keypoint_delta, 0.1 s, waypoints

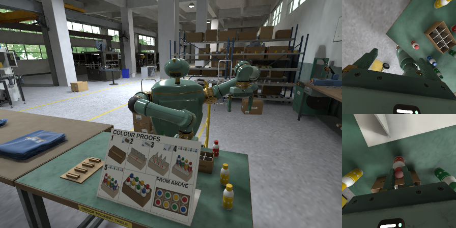R 65 483 760, 0 100 0, -94 0 34, 22. L 373 285 947, 0 100 0, -99 0 -17, 110. Base. Camera 1432, 0 31 95, 100 1 0

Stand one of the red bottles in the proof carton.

R499482501496501501505500497 L500500501500500498500500499 B500500500
